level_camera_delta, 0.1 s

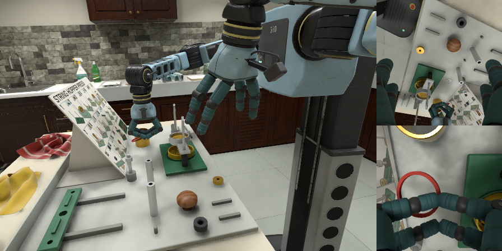R -161 300 709, 0 100 0, 98 0 22, 0, tips 18 -6 109, 19 5 108, -19 6 109, -19 -7 109. L 63 127 404, -15 97 22, -83 0 -56, 112, tips 18 66 131, 19 -66 131, -19 -66 131, -19 66 131. Base. Camera 377, -1 34 94, 100 4 0

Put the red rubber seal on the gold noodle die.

R501476494500500500500t500501499i500498499m500497498r500503498 L500500500t500500500i500501500m500501500r500499500 B500500500
